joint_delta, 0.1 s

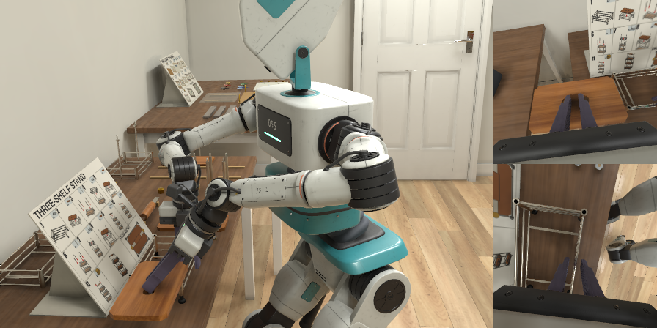R joints 70 19 -82 105 -108 96 22, 382 -26 47, 0 0 -100, -89 46 0, 29. L joints 107 64 -117 122 62 -43 44, 523 201 143, 57 -30 -76, -46 -89 0, 18. Torso joints 255. Base. Camera 690 1235 729, -34 -89 -31, -93 37 -4

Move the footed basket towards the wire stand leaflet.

R499501500502499499500499 L500501500501500500500494 B500500500
